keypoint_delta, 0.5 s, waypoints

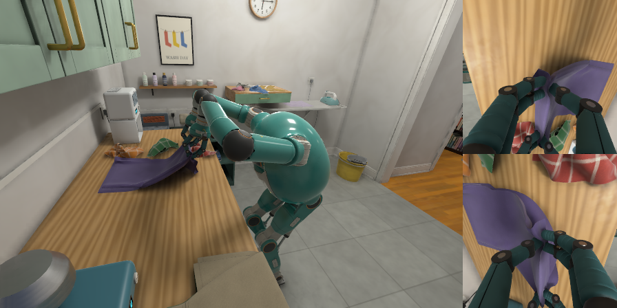R -198 414 946, -30 95 -8, 92 31 24, 0, tips 0 -4 143, 12 10 144, -12 10 145. L -153 413 815, -29 95 -8, -92 -30 -24, 2, tips 0 21 144, 12 2 145, -12 2 144. Base. Camera 1433, 1 44 90, 100 -3 0

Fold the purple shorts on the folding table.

R500501501500500500500500500t500522486i500484493m500482492 L500500499505502501497500499t500476489i500517489m500515491 B449500499
